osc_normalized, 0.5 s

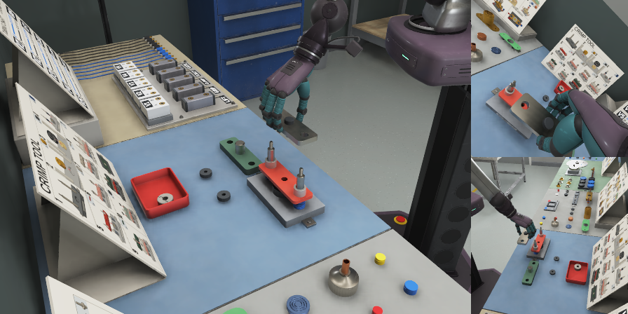R 438 186 936, 0 0 -100, 85 53 0, 44, tips 16 16 125, 21 76 125, 4 75 126, -13 73 122, -28 71 109. Camera 580 995 1401, -2 -83 -56, -100 5 -4

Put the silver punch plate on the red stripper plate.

[0.073, 0.333, -0.072, 0.004, -0.004, -0.013, 0.38, 0.000, 0.000, 0.000, 0.000, 0.000, 0.000, 0.000, 0.000, 0.000, 0.000, 0.000, 0.000, 0.000, 0.000, 0.000]
